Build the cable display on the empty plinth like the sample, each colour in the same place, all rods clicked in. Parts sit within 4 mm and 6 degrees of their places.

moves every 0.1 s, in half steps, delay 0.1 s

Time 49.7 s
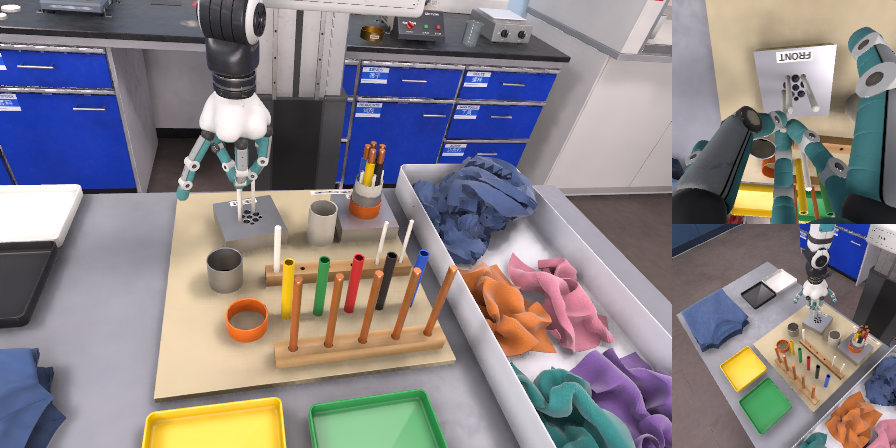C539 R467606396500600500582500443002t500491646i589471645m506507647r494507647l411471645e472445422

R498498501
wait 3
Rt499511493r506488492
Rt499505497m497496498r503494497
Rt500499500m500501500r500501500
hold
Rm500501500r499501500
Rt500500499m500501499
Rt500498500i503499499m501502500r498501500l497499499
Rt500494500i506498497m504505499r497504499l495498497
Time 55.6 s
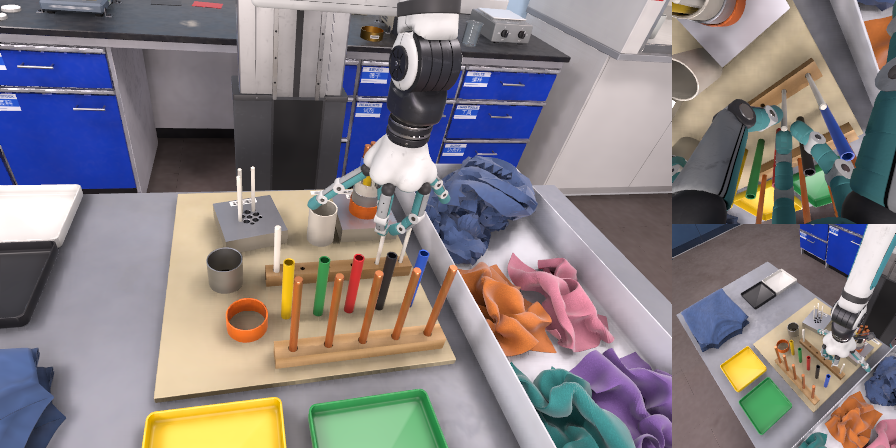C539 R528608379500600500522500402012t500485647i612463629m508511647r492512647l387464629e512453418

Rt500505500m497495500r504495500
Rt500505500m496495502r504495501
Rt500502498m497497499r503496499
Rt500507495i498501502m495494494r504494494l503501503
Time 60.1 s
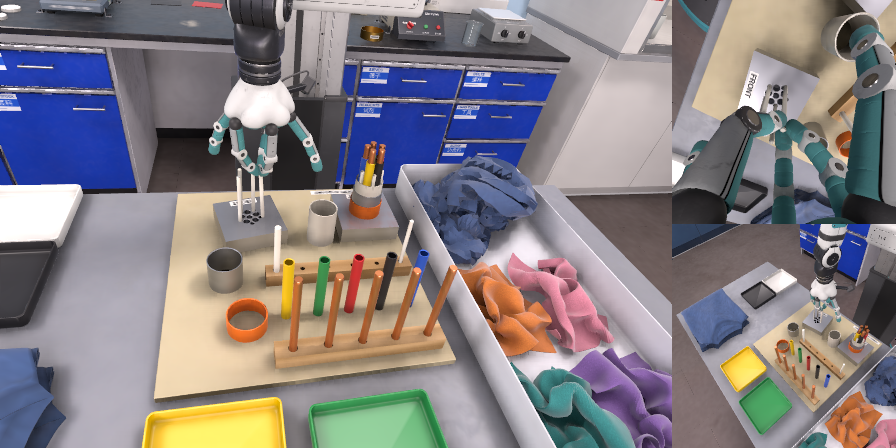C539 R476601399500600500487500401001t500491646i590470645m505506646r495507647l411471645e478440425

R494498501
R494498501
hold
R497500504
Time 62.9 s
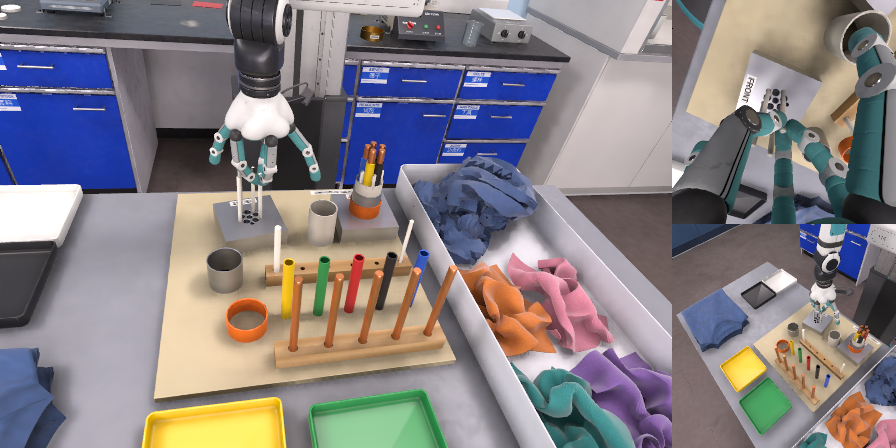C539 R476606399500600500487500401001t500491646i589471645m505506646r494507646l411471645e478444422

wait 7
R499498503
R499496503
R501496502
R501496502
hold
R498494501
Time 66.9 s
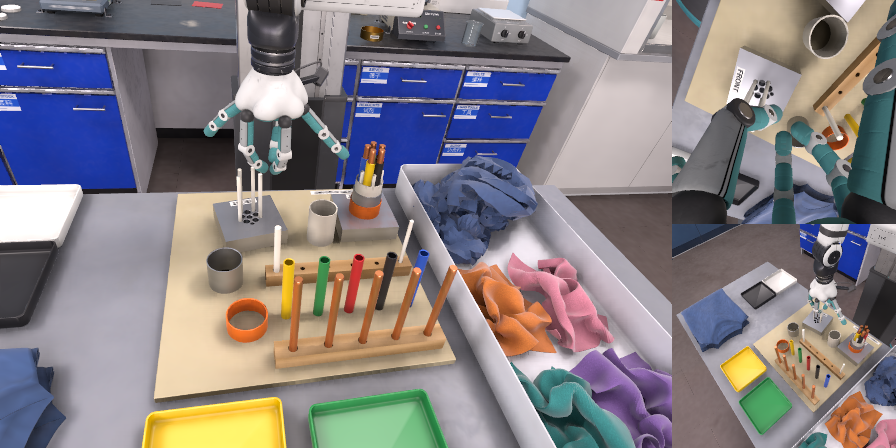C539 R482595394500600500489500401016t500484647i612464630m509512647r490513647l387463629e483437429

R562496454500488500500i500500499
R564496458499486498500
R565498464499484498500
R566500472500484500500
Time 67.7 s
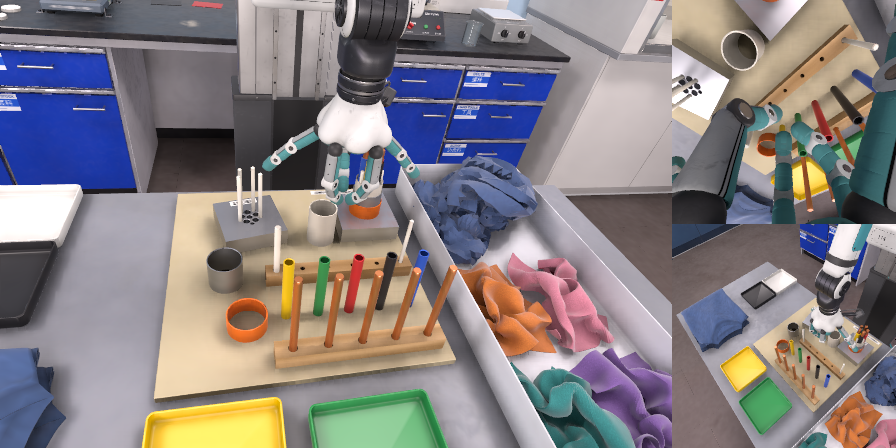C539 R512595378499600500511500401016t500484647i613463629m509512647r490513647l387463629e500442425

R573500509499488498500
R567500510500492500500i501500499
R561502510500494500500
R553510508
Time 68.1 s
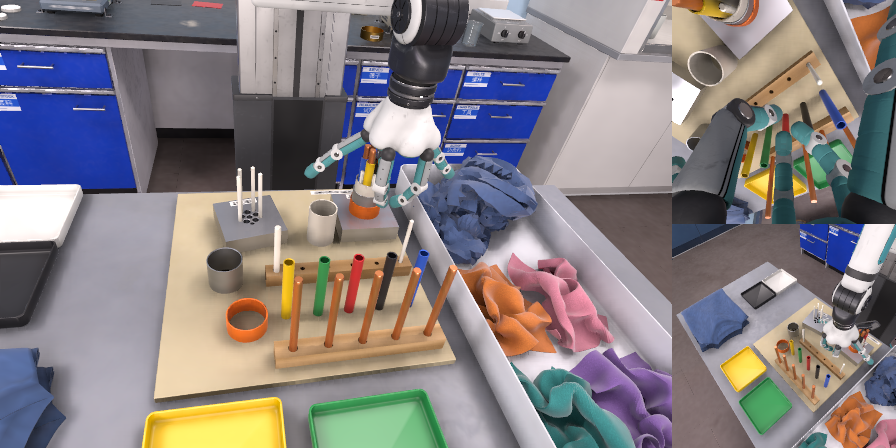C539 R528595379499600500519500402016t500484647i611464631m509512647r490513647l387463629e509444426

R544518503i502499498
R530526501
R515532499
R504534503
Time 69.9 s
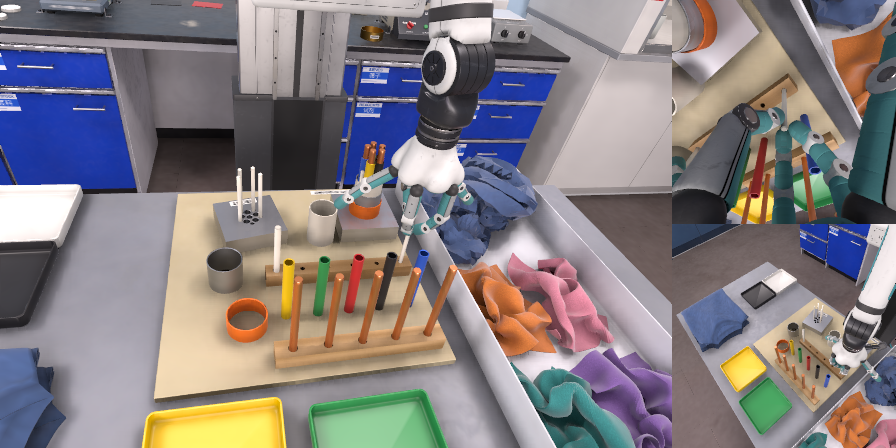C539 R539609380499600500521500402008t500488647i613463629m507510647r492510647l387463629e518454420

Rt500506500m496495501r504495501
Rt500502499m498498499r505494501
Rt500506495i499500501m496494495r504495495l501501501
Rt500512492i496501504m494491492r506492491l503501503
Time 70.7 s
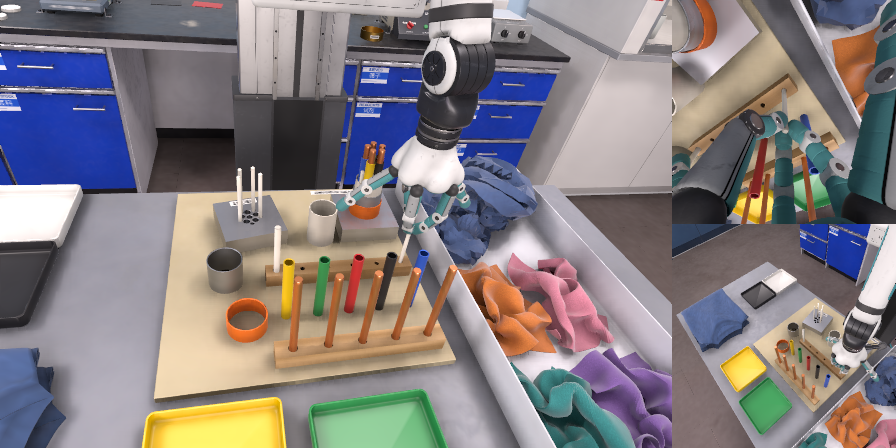C539 R539609380499600500521500402002t500492647i607466635m506508647r494507647l392465633e518454420

R497480504i494502504l506502504
R497470504i495502504r506492494l506502504
R497460504i497501502m494490494l506502504
R492450502t500511494i496501502l507502504
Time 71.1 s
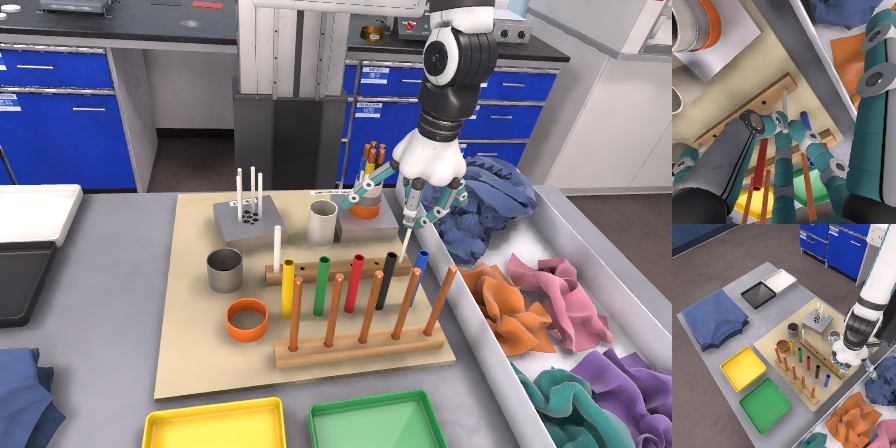C539 R539605381500600500521500402002t500492647i600468640m506508647r494507647l399467638e517451422

R480448501i499500501l507502504
R457462499t500511493i498501501l507502504
R437478498i497501501l506502503
R425490497502498499500i498500501m494490493
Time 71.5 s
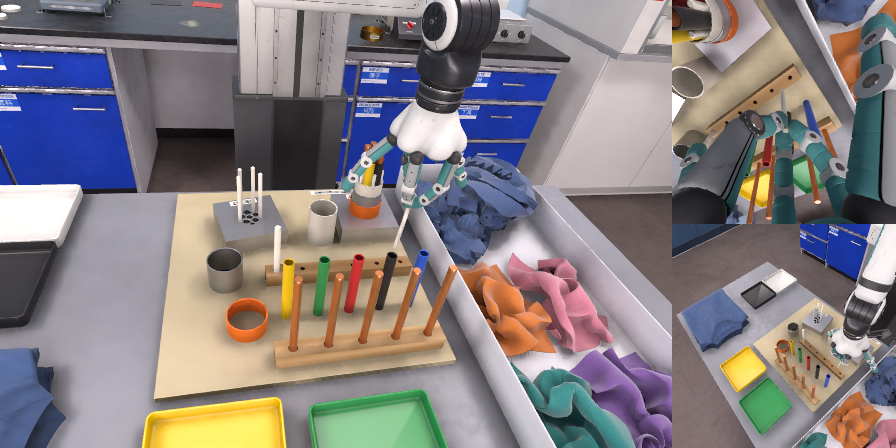C539 R534595380500600500521500402002t500492647i598468641m506508647r494507647l407470643e512444427

R423496498i497501501
R422502500500496500500i496501502
R425500501498492501500
R424500499500492500500i496501502m494489493
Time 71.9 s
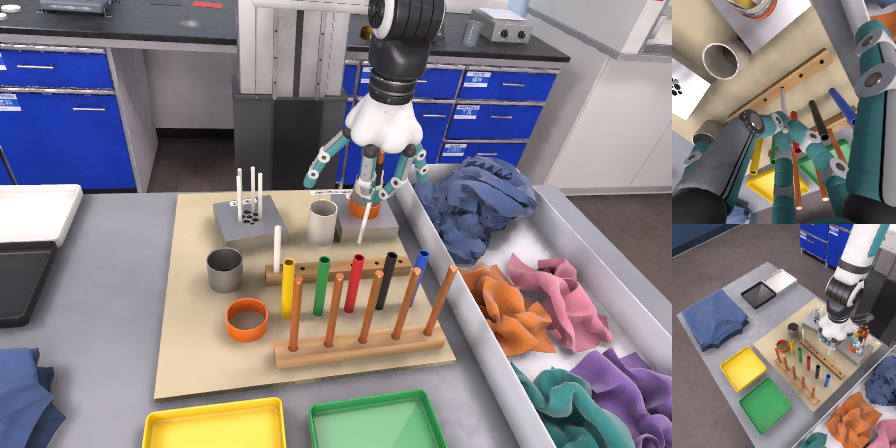C539 R518595380500600500523500403002t500492647i593470643m506508647r495507647l411471645e503442426

R424500499500492500500t500512493r507491493
R419502506501490502500m493489493
R420500515499490503500t500513492m493488492r507490493
R427498520498492501500
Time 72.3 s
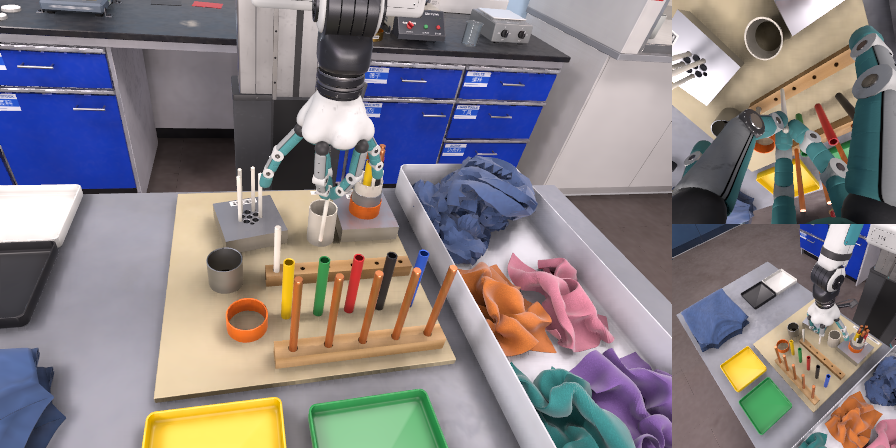C539 R502595380501600500529500404002t500492647i590471645m506508647r495507647l411471645e494441425

R436496525500492500500
R440496527500492500500
R445498529500494500500
R450502529500494500500
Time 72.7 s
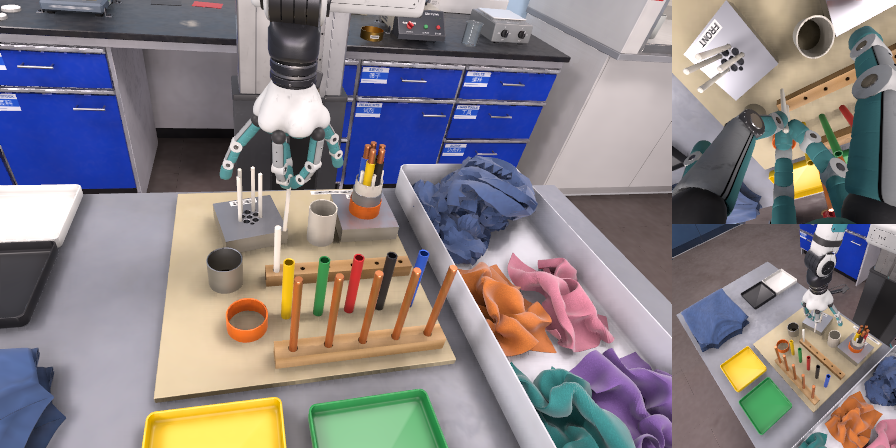C539 R487595384501600500536500407001t500492647i589471645m506508647r495507647l411471645e486439426

R455504526
R460506524501498502500
R467508519
R476514519
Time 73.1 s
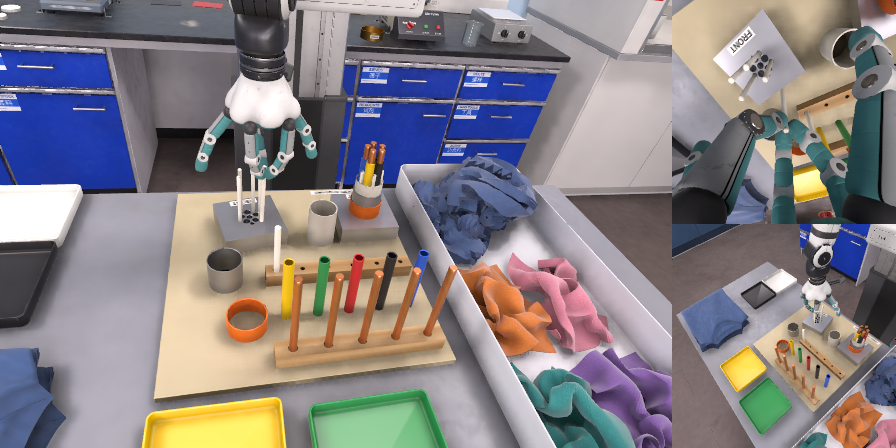C539 R477596390501600500538500408001t500492647i589471645m506508647r495507647l411471645e480439427

R482518518
R487518515
R492514511
R495508509
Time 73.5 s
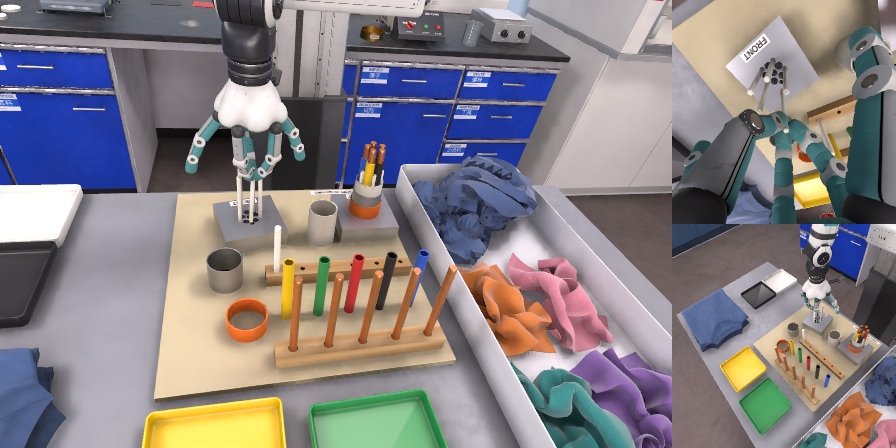C539 R473599393500600500538500408001t500492647i589471645m506508647r495507647l411471645e477440425

R496504506
R497502504
hold
hold
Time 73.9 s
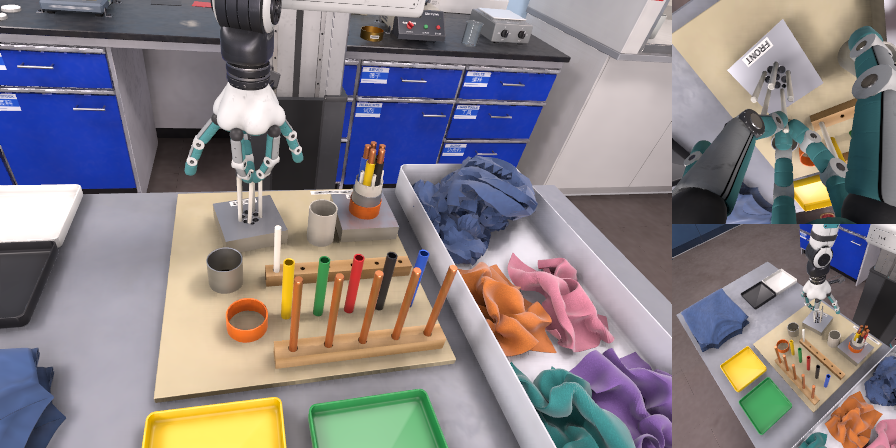C539 R472601394500600500538500408001t500492647i589471645m506508647r495507647l411471645e477441424

R499498503
hold
R502500504
R504502505t501513492r508491493
R505500506
R505498506
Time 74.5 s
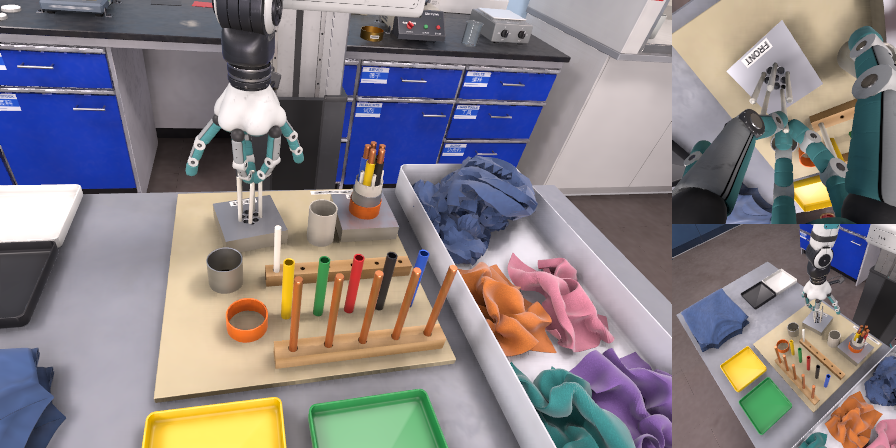C539 R473601394500600500538500408001t500492647i589471645m506508647r495507647l411471645e477442424

hold
hold
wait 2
R497500504
R497502504
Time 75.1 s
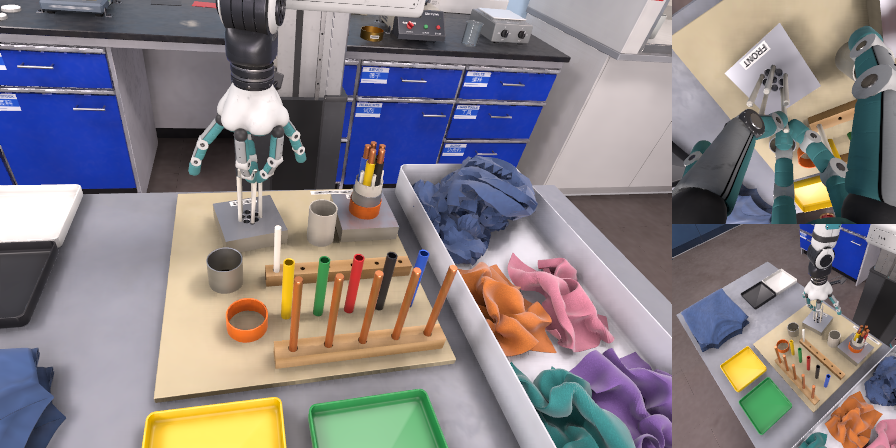C539 R474601395500600500538500408001t500492647i589471645m506508647r495507647l411471645e477441424

R499504503
R499504503
R496504502
hold
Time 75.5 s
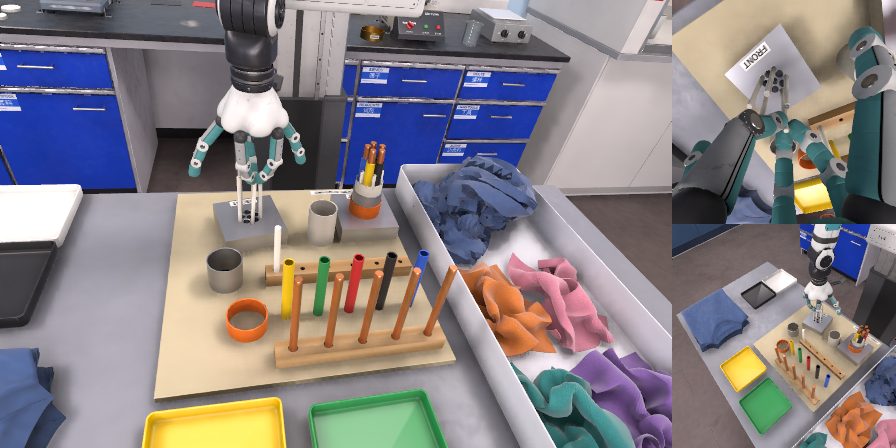C539 R474602395500600500538500408001t500492647i589471645m506508647r495507647l411471645e477442423

R496504502t501513492m492487491r507491493
R496504500t501513492
R494506501t501513492
R494506501t501513492
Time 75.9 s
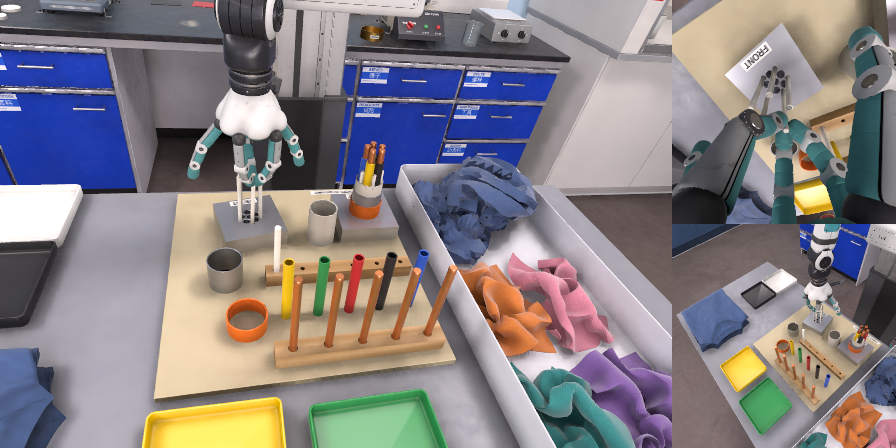C539 R473603395500600500538500408001t500492647i589471645m506508647r495507647l411471645e477443423

R496506502t501513492
R496506502t501513492
R498508501t501513492
R501508502t501513492
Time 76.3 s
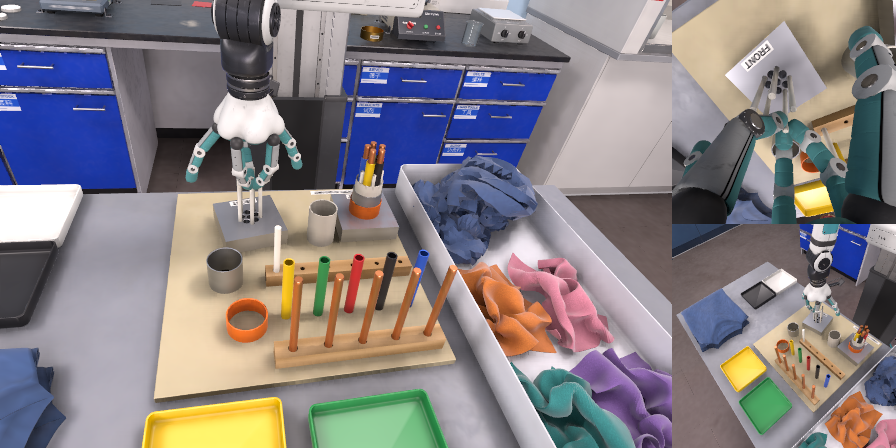C539 R472605395500600500538500408001t500492647i589471645m506508647r495507647l411471645e476444421

R501506502t502513492
R499506503t502513492
R496508502t502513492r507492494
R498498501t502513492
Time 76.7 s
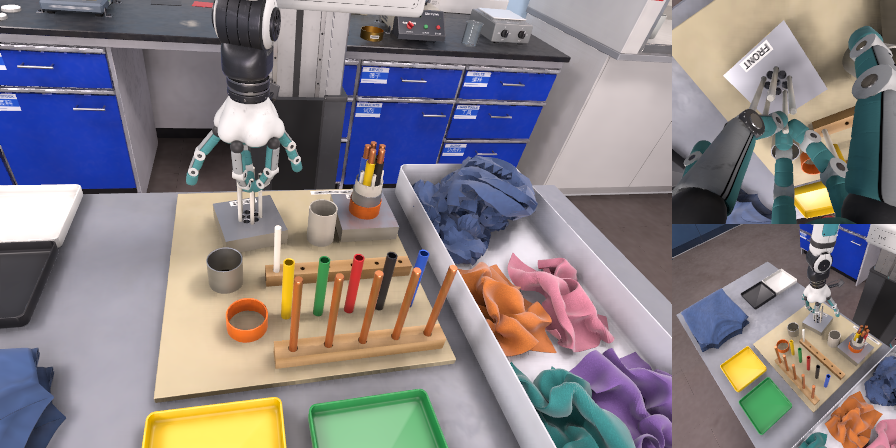C539 R472606395500600500538500408001t500492647i589471645m506507647r495507646l411471645e476445420

Rt502513493m492488492
Rt502513492
Rt502513492
Rt502513492
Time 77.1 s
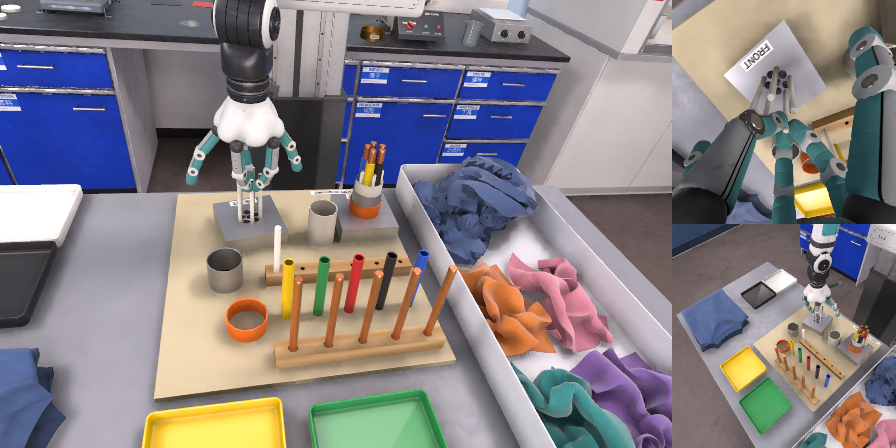C539 R472606394500600500538500408001t500492647i589471645m506508647r495507647l411471645e476445421

Rt502513492m491487491
Rt502513492
Rt502513492r506492494
Rt502513492
Rt502513492
Rt502513492
R496498502t502513492
Rt502513492
R498498501t502513492
Rt502513492
R498496501t502513492
Rt502513492
R499494503t502513492
Rt502513492m490487490
R498498501t502513492
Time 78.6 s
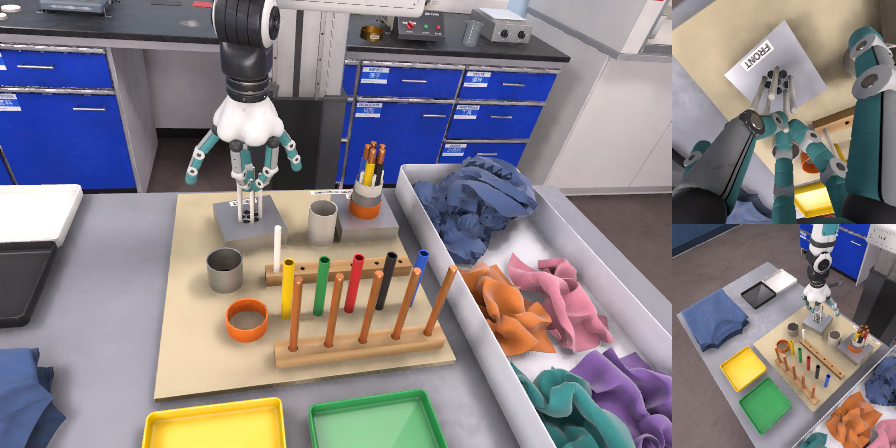C539 R472606395500600500538500408002t500492647i589471645m507508647r495507647l411471645e476445421

Rt502513492
Rt502513492
Rt502513492
Rt502513492
Rt502513492
Rt502510494m492489492r505494496
Rt501504498m497496498r502498499
Rt500499500m500501500r500501500
hold
Rt500500499m500501499r499501499
Rt500500499m500501499
Rt500498500m501502500r498502500
Rt500496500m502503500r498503501
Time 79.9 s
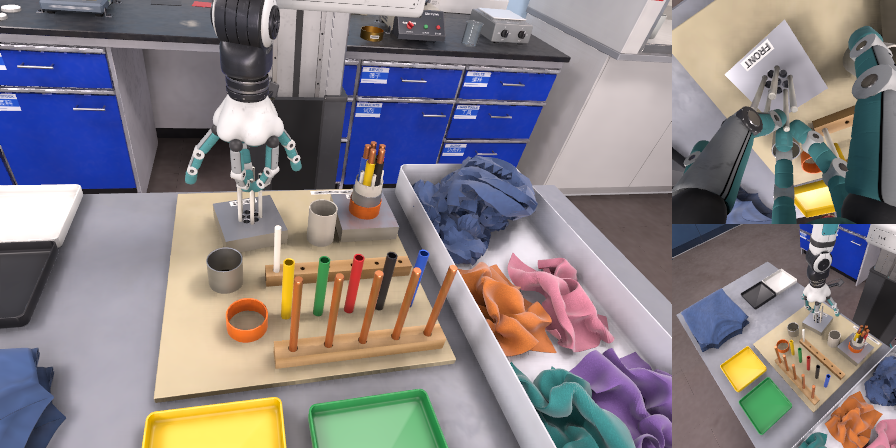C539 R472606394500600500538500408006t500490647i589471645m508510647r494508646l411471645e476445421

Rr498503500
R499500503i511496494m500501500l489496494
Ri513496492l487496492
R499494503i513496492m499499499l487496492
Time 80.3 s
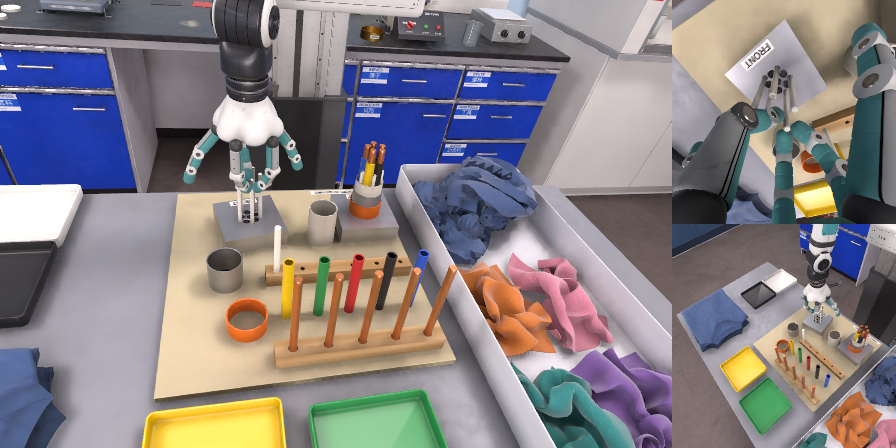C539 R472606394500600500538500408012t500486647i595469643m509512647r492511646l405469642e476445421

R500484504i512496491l488496492
R502476504i511497491
R501472502l492498494
R501480502i505499496l496499496
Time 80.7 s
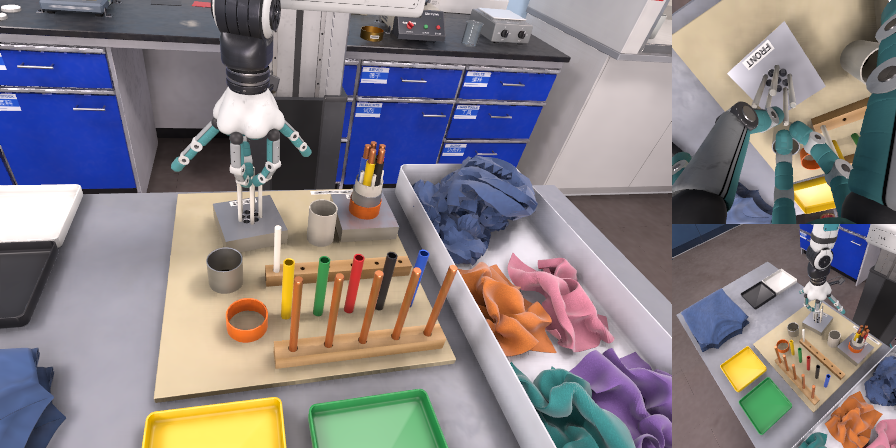C539 R472602395500600500538500408012t500486647i609464632m508511646r492512646l391464633e476443423

hold
R499498503l497499497
hold
R498498501t500498499m501501500r499501500
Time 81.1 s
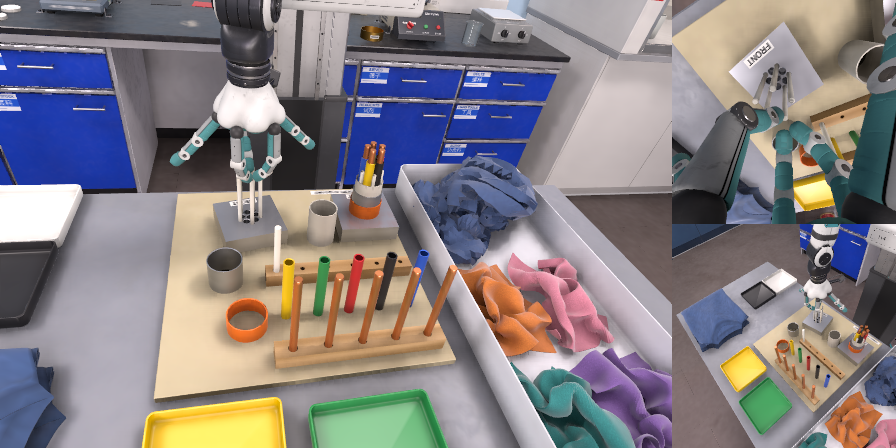C539 R472601395500600500538500408012t500486647i613464629m508511646r492512646l390464632e477441425

R501492497t500495499m503504500r497504500
R505486493t500495500
R511484481
R517484472500502500500
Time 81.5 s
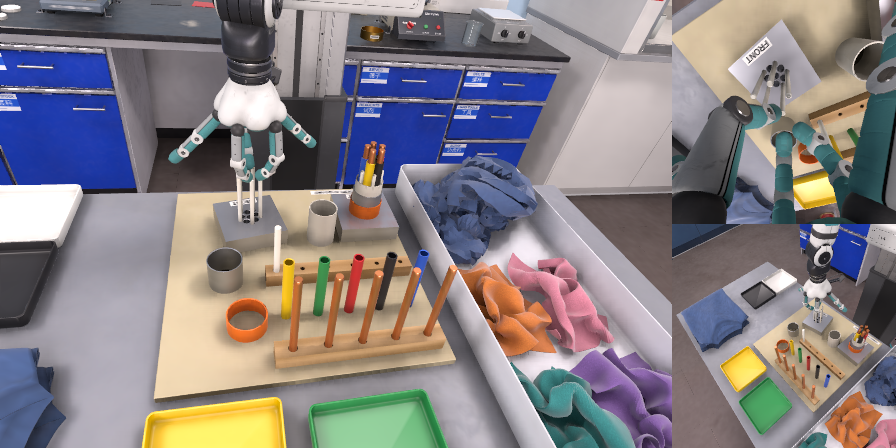C539 R473599393500600500538500408020t500482646i613464629m510514646r489515646l388464630e477440426

R523488460500508500500
R526494449497512499500
R529498446499514498500
R527498447500514500500
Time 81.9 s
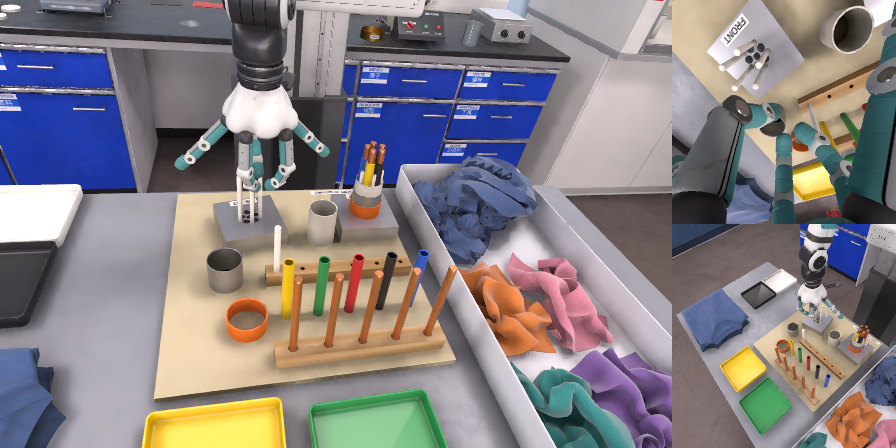C539 R479597383500600500532500405022t500481647i613464629m511515646r489515646l388464630e481441425

R525500450500512500500
R524504457498512501500
R521514465497508499500
R514522473499506498500
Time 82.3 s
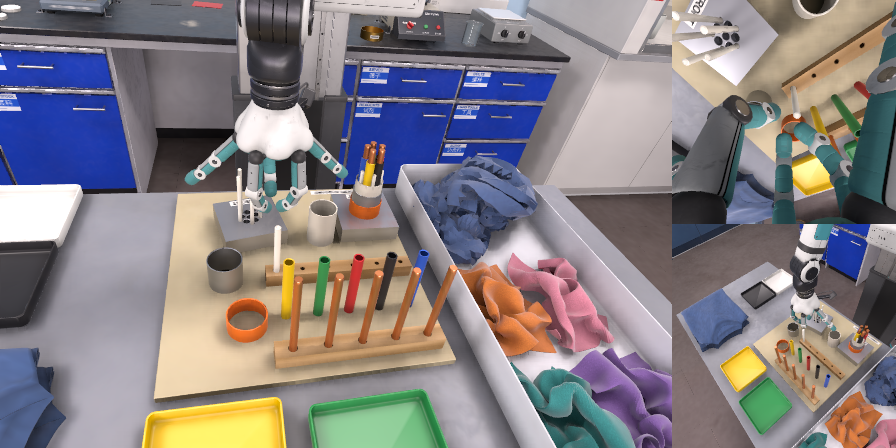C539 R484598373500600500523500403022t500481647i613464629m511515646r489515646l388464630e484444421

R506528484
R503528492
R501522497
R499518503
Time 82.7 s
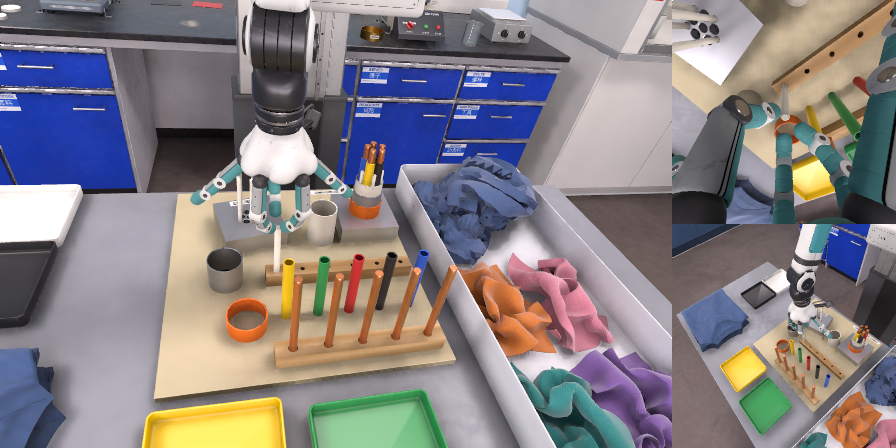C539 R486604369500600500521500402022t500481647i613464629m511515646r489515646l388464630e485450415

R500512504
R500508504
R499504503
hold
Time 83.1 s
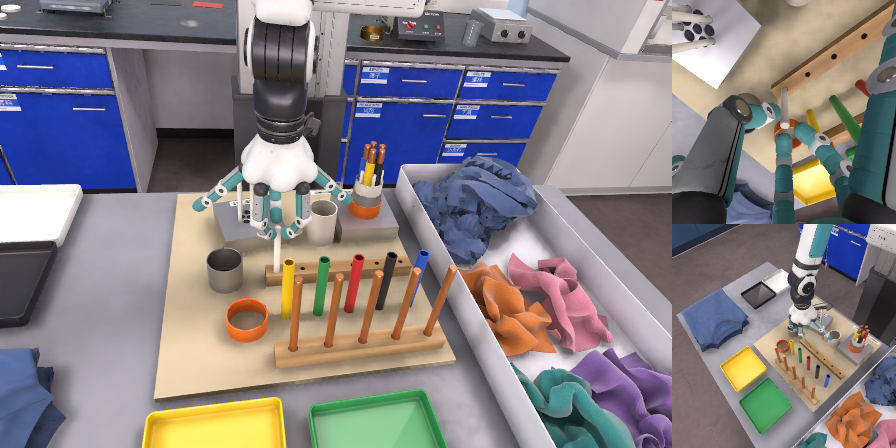C539 R486607370500600500522500402022t500481647i613464629m511515646r489515646l388464630e486452414

hold
R499500503t500502500r501499500l499499499
R498502501t500505500m497497500r503496500
Rt500505500
Rt500505500m497496500r503496500l499500499
